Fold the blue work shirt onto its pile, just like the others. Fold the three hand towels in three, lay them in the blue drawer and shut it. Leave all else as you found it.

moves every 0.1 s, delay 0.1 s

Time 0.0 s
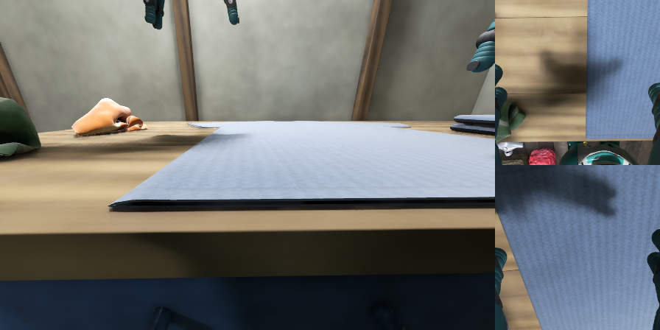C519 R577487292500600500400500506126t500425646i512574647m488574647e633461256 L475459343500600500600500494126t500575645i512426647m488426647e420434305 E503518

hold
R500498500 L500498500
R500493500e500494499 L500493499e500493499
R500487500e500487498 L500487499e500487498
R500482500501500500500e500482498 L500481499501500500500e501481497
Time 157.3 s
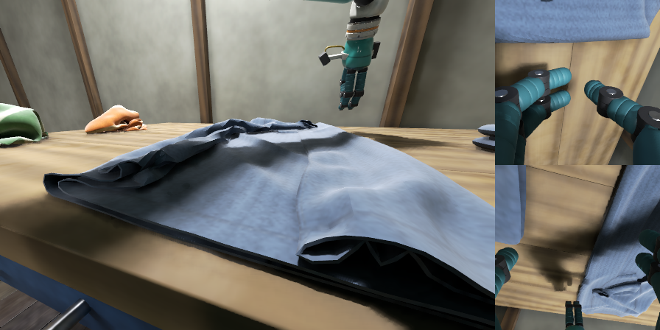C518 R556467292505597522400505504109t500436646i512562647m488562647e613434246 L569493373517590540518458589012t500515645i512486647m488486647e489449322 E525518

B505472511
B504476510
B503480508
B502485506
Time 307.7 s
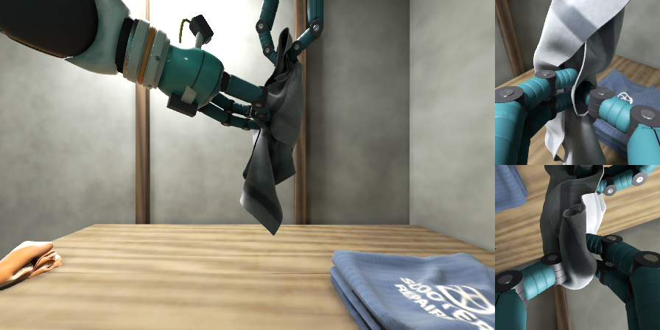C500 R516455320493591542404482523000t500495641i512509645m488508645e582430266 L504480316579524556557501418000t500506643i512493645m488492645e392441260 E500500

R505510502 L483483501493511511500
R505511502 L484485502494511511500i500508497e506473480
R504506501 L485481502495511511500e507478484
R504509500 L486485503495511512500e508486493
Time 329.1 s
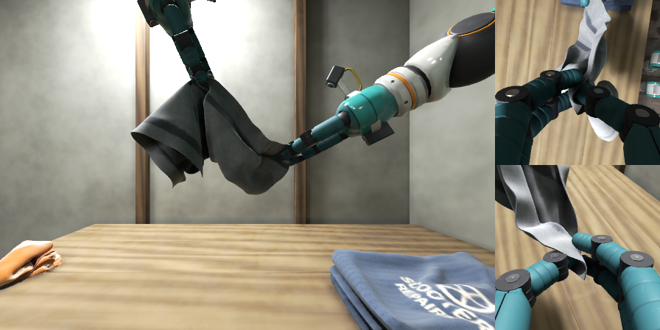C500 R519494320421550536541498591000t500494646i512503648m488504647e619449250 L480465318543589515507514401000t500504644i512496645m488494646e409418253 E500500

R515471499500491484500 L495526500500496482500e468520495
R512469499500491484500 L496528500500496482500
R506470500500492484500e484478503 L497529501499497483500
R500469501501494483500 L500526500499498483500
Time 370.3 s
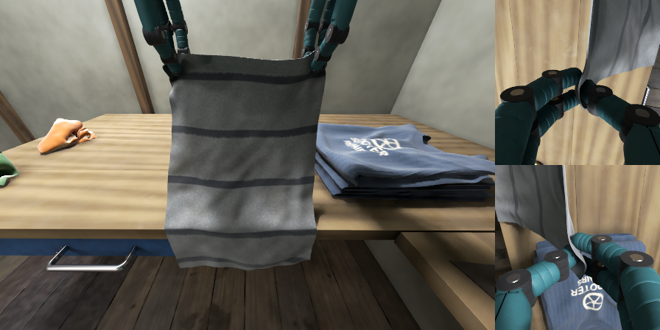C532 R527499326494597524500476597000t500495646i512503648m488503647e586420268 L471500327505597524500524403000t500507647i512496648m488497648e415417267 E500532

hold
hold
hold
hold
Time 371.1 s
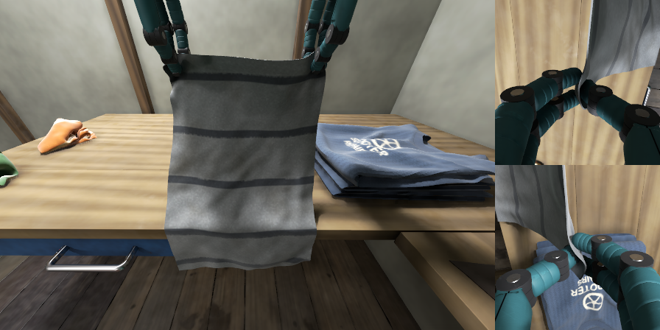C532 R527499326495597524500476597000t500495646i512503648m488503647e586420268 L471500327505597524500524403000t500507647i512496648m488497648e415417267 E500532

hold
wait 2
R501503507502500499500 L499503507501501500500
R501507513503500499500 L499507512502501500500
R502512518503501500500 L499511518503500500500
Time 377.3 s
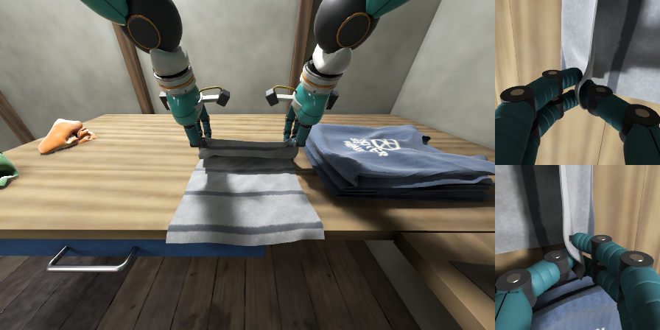C532 R527541343495589546500454589000t500495646i512503647m488503647e574440281 L472542343505589546500546411000t500507647i512496648m488497648e425440282 E500532

R501517487 L500516487498500500500
R500517489499500500500e497507502 L501516489498500500500
R500518491498500500500 L501518490
R500515494498500500500 L500515494499500500500
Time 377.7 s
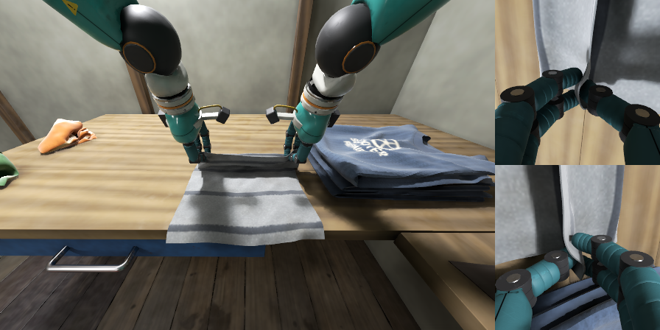C532 R527549337495590544500456590000t500495646i512503647m488503647e574443282 L472549338505590544500544410000t500507647i512496648m488497648e423445283 E500532

R500511497e504511503 L500511497498500500500
R500505499 L500505499
R501502500 L500502499
R500499501500500500500
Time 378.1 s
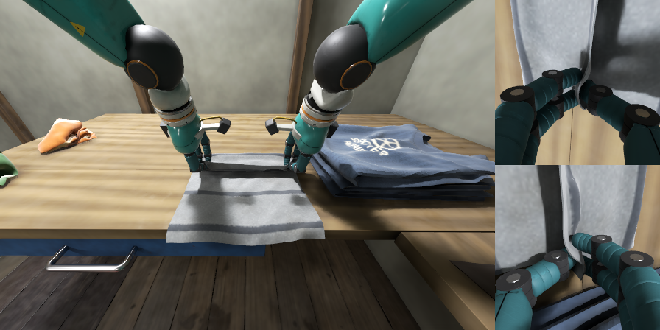C532 R527552336495590543500457590000t500495646i512503647m488503647e575447283 L472553336505591542500542409000t500507647i512496648m488497648e424448284 E500532

hold
hold
hold
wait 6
R498500500 L497501499500501500500
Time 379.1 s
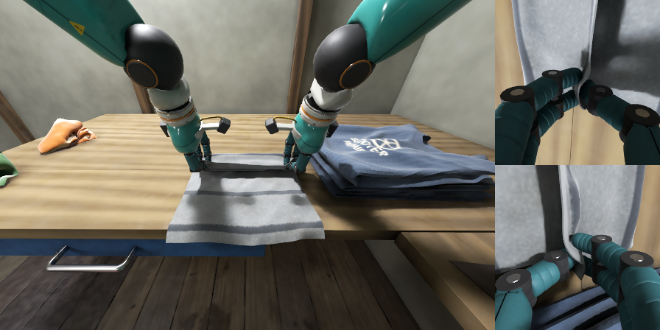C532 R527552336495590542500457591000t500495646i512503647m488503647e575447283 L472552336505590542500542409000t500507647i512496648m488497648e424448284 E500532

R495500500 L495502499
hold
L498500500
hold
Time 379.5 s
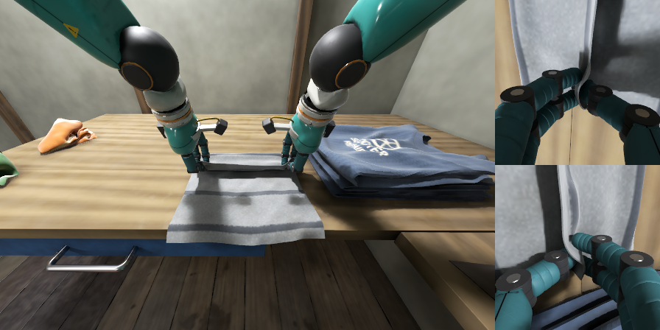C532 R526552336495590542500458591000t500495646i512503647m488503647e574447283 L471553336505590542500542409000t500507647i512496648m488497648e423448284 E500532

L500500500
Lt500484492
Rt500508495i500492496m500494497 L500500500t500489494i500508495m500508495
Rt500503498i500498498m500499499 L500499499t500494497i500503498m500502498
R500499500t500490500i500512499m500512500 L500498499t500507499i500490499m500489499
R500498499t500497500i500505499m500505500 L500498499t500501499i500497499m500496499
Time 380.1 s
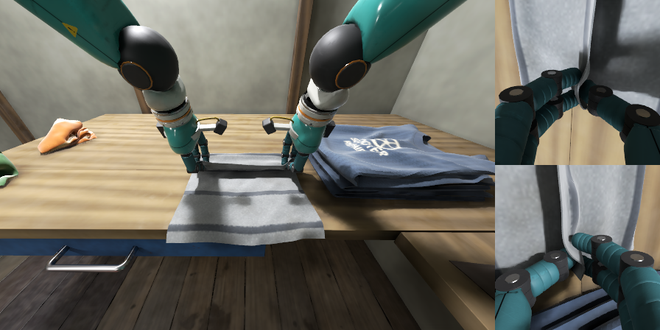C532 R526552336495590542500457591000t500494645i512503647m488503646e574447283 L471553336505591542500542409000t500507646i512495648m488496647e422447283 E500532

R500497499t500488500i500513499m500513500 L500498499t500510499i500489499m500488499
R500498499t500489500i500512500m500511500 L500498499t500511500i500488500m500488500
Ri500510500 Li500490500m500490500
Rt500495500
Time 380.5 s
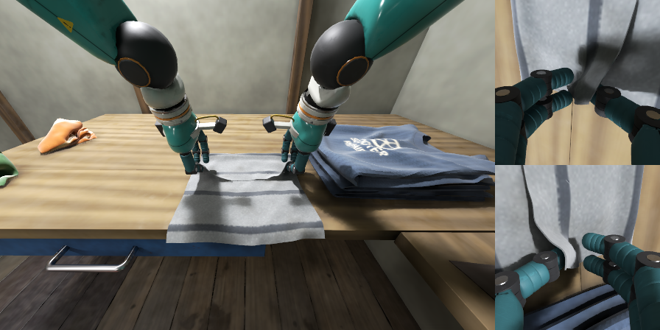C532 R526552335495590543500457590014t500484645i512515646m488515646e574446283 L471552336505590542500542409013t500515645i512486646m488486646e422447283 E500532

Rm500502500
hold
hold
R501493494500499501500 L499494494501501499500
R502487488501499502500 L498488488502501498500
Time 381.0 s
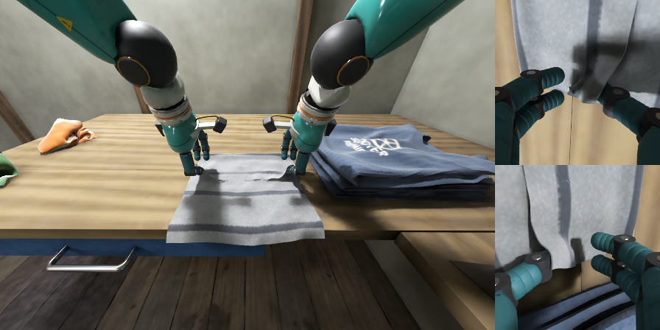C532 R526552335495590543500457591024t500479645i512520646m488520646e574446283 L471552336505590542500542409024t500521646i512480647m488480647e422447283 E500532

R503484483504498504500 L498483483504502496500
R503485478506496506500 L498484478506504494500
R502486477507495508500 L498487477507505492500
R501491477507495509500 L499492477508505491500
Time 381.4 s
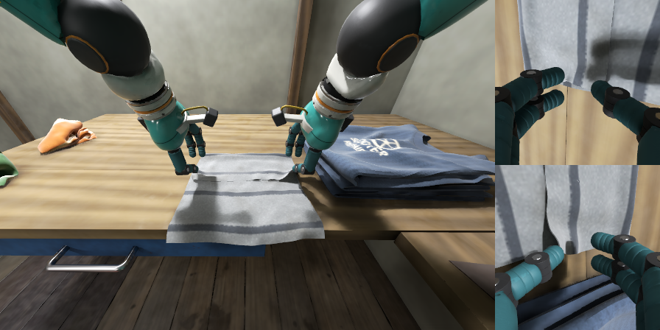C532 R527545328488587547500453588024t500479645i512520646m488520646e583442279 L470545329512587547499548412024t500521646i512480647m488480647e413443279 E500532

R501496477509495508500 L499496477509505492500
R501499478510495507500e529520490 L499500478510505493500i500499500m500499500
R500501480510495506500e524520491 L500501480510505494500
R500501482509495505500 L502502481509505494500e468538483
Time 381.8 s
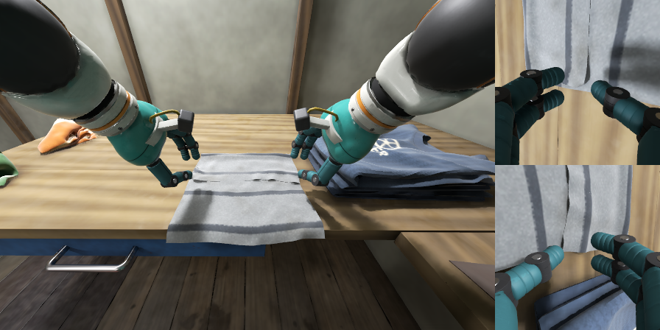C532 R527542318475578557499441581024t500479645i512520646m488520646e598448274 L470543319526578557499559419024t500521646i512480647m488480647e398450274 E500532

R501501485508496504500 L504501483508505495500e462556476
R500501488506497504500 L503502487506504496500e465564471
R500502490505498503500 L498502491505502497500e470564467
R500500491505498502500 L499500492505502498500e478563463
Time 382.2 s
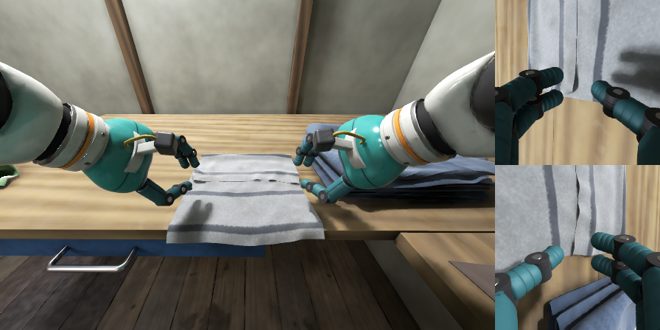C532 R527543312466569563499432574024t500479645i512520646m488520646e606456271 L472544311536569563498568427025t500521646i512479647m488479647e384471265 E500532

R500501490504498502500 L500501491505502498500e485564460
R500500491504498503500t500499500i500501500m500501500 L499500491505502497500t500501500e492565454
R501503489504498503500 L500503488505503497500e500571448
R500501488505498502500 L499501488506502497500e509571441
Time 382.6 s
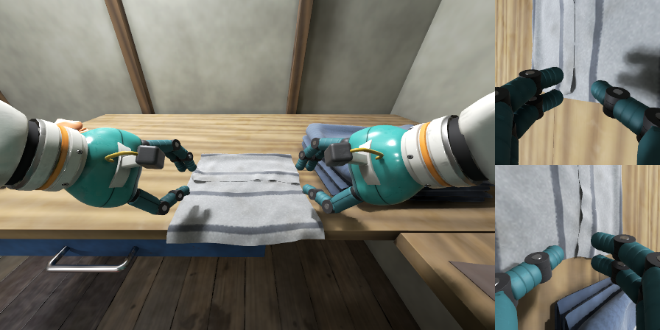C532 R527543308462564567499428569024t500479645i512520646m488520646e609461268 L471543307539564566499573431025t500521646i512479647m488479647e377499248 E500532

R500501487505498502500 L498501488506501498500e518565440
R500501486506497503500 L498502486506501498500e527559436
R501507479507497502500 L499507480507502498500e541560422
R501510473508497502500t500499500i500501500m500501500 L499510473509502498500t500501500i500499500m500499500e549551412
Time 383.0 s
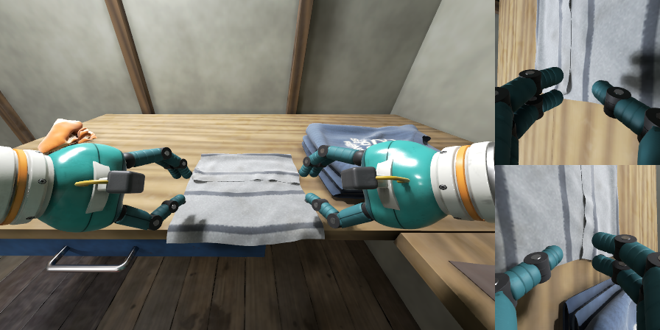C532 R527543302457557570500422563026t500478645i512521646m488521647e613467265 L470544302544557570499578437026t500522646i512479647m488479647e383527222 E500532

R501513470509497502500 L498514469510502498500e543530414
R501517468510497502500 L498517469511503498500e527508425
R500521473510497502500 L499521473510502499500e514496441
R500524479509498502500 L500524479509502499500e507492457
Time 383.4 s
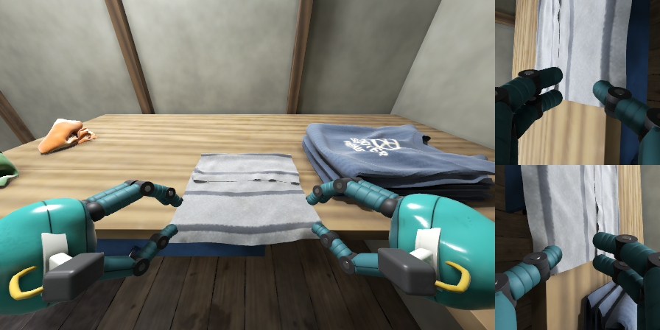C532 R527549289452546575499414552027t500477645i512522646m488522647e616481261 L470549289549545575500586449027t500523646i512479647m488478647e400540186 E500532

R500521486507499501500 L501522486507502499500
R500518492504499501500 L500518492504500499500
R500512497 L500511497
R501505499500500500500 L500505499500500500500
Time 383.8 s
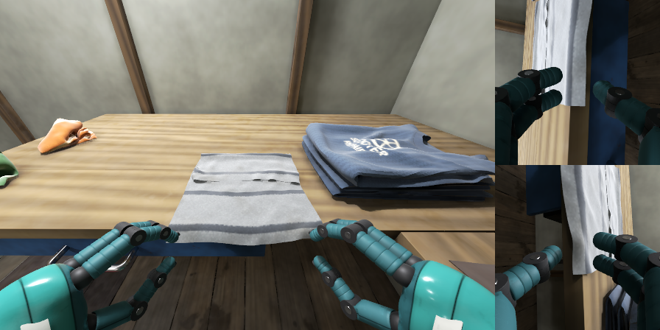C532 R527557283450537578500410543027t500477645i512522646m488522647e615494257 L470558283550536578500591458028t500523646i512479647m488478647e402537173 E500532

R500500500
hold
hold
hold
R500502502 L501501503
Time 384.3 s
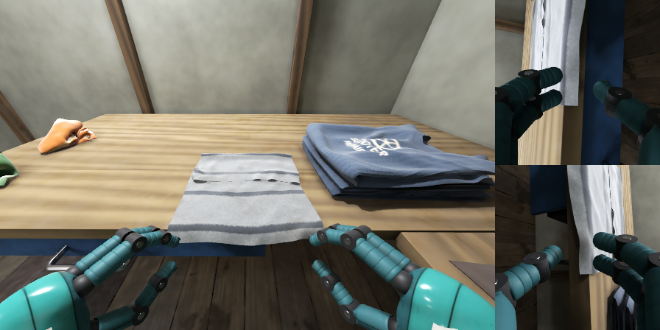C532 R527558282450537578500409543027t500477645i512522646m488522647e615495257 L470559282550536578500591458028t500523646i512479647m488478647e402537172 E500532

R499504504 L501503505
R498505506 L501504507
R499506507 L501505509
R499505508501501500500e495500504 L501504510
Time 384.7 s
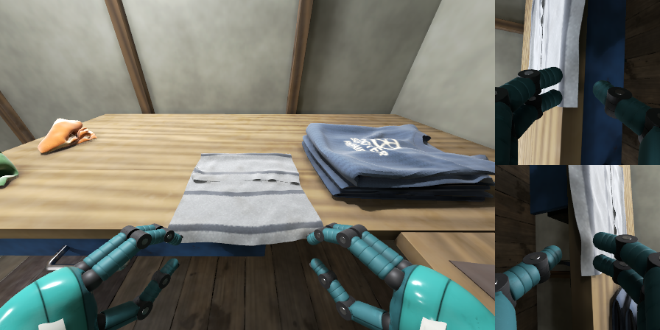C532 R526560284450537578500410543027t500477645i512522646m488522647e614496257 L470560284550536578500591458028t500523646i512479647m488478647e402538174 E500532

R499503509e495499505 L501503510
R499502510 L501501511
R500502510 L501502511
R500500512 L500500512
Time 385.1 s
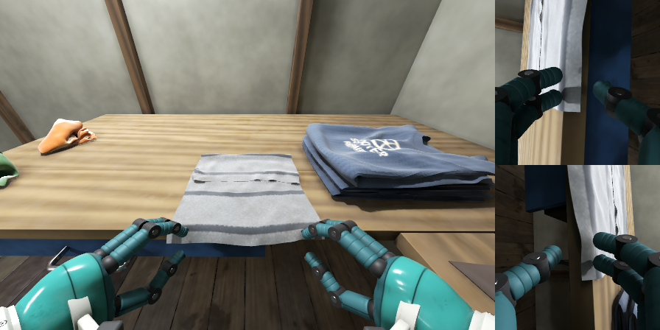C532 R526562288450536579500409542027t500477645i512522646m488522647e613496259 L470562289550536578500591458028t500523646i512479647m488478647e402540179 E500532

R500499511 L500499511
R501498508 L499498508
R501497505 L499497505
R500493502 L500493502
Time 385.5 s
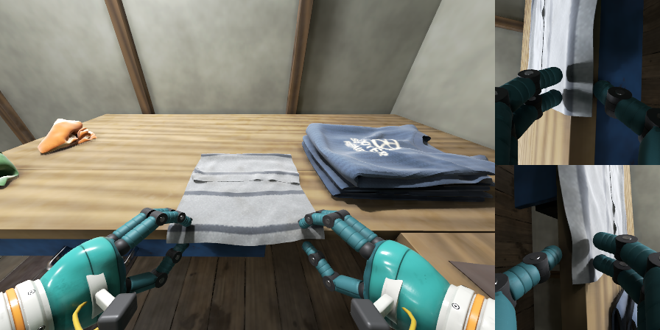C532 R526561292451536579500409542027t500477645i512522646m488522647e613494260 L470561294550536578500591458028t500523646i512479647m488478647e402541184 E500532

R500489500 L500489500
R500488500e501490503 L500488500
R500488501 L500487501500500500500t500497499
R499489501 L500489501t500497499
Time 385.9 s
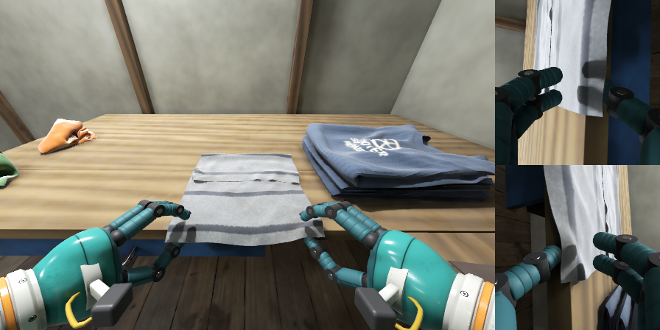C532 R526557293451536579500409542027t500477645i512522646m488522647e613491260 L470558294550536578500591458030t500525646i512479647m488478647e402541184 E500532

R500490501 L500489501
R500491502 L501490503t500496499e503502503
R500492504 L501491505e503503505
R500494505 L500492506e501502506
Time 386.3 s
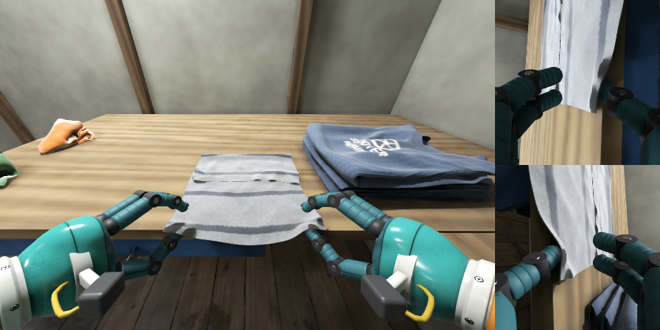C532 R526553293451536579500409542028t500477645i512522646m488522647e614488261 L470553294550537578500590457030t500525646i512479647m488478647e402542186 E500532

R500496504 L500497506t500498500
L500498503t500501500
hold
R500500500
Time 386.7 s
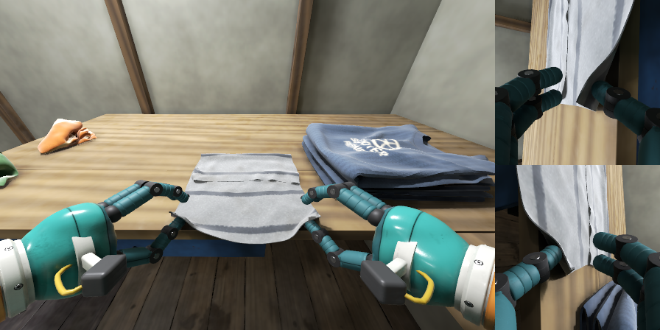C532 R526551295451536579500409542028t500477645i512522646m488522647e615486261 L470551296550537578500591458026t500522645i512479647m488478647e402542188 E500532

hold
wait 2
R500502500t500501500m500499500 L500502500i500501500m500501500
R499503500t500505498i500497499m500496499 L501503500t500496499i500504499m500504499
R499504500t500505500i500496500m500495500 L501504500t500496500i500505500m500505500
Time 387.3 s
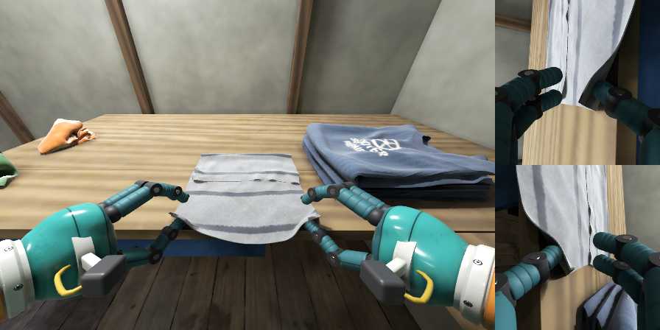C532 R526551295451536579500409542027t500477645i512522646m488522647e615486261 L470551296550536578500591458027t500523645i512479647m488478647e402542188 E500532

R499504500t500508500i500492500m500492500 L501505500t500492500i500509500m500509500
R499505499t500500501i500500501m500499500 L500505499t500491501i500504501m500504501
R500504498t500504499i500496499m500496499 L500504498t500496501i500505500m500505500
R500503498t500504500i500495500m500495500 Lt500496500i500506500m500505500
